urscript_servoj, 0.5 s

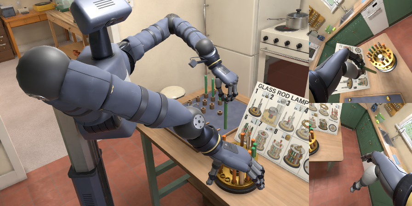R joints 6 135 -21 133 86 -22 50, 414 -372 340, 0 0 -100, 100 0 0, 96, tips 15 -12 123, 21 106 124, 4 106 125, -13 107 122, -28 104 102. L joints 104 49 -102 122 -105 52 -143, 481 94 310, 2 0 -100, -74 68 -1, 5, tips 15 -36 124, 24 -56 125, 6 -56 126, -10 -43 56, -22 -41 51. Torso joints 780. Base. Camera 287 -917 892, -8 87 -49, 99 3 -11
servoj([0.1073, 2.3613, -0.3724, 2.3166, 1.5057, -0.3864, 0.8656]) # right
rq_move(0) # right
set_thumb([0.015, -0.012, 0.123]) # right
set_index([0.021, 0.106, 0.124]) # right
set_middle([0.004, 0.106, 0.125]) # right
set_ring([-0.013, 0.107, 0.122]) # right
set_little([-0.028, 0.104, 0.102]) # right
servoj([1.8236, 0.8595, -1.7859, 2.1306, -1.8363, 0.9114, -2.4872]) # left
rq_move(241) # left
set_thumb([0.015, -0.036, 0.124]) # left
set_index([0.024, -0.056, 0.125]) # left
set_middle([0.006, -0.056, 0.126]) # left
set_ring([-0.010, -0.043, 0.056]) # left
set_little([-0.022, -0.041, 0.051]) # left
set_torso([0.780])
set_base([0.000, 0.000, 0.0000])

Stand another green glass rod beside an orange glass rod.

servoj([0.1116, 2.3636, -0.3718, 2.3153, 1.5220, -0.3875, 0.8523]) # right
servoj([1.7716, 0.7123, -1.8056, 2.0447, -1.8728, 0.8390, -2.4984]) # left
rq_move(255) # left
set_thumb([0.015, -0.045, 0.122]) # left
set_index([0.022, -0.050, 0.123]) # left
set_middle([0.006, -0.051, 0.123]) # left
set_ring([-0.011, -0.042, 0.056]) # left
set_little([-0.021, -0.041, 0.052]) # left
set_torso([0.779])
set_base([0.000, 0.000, -0.0001])
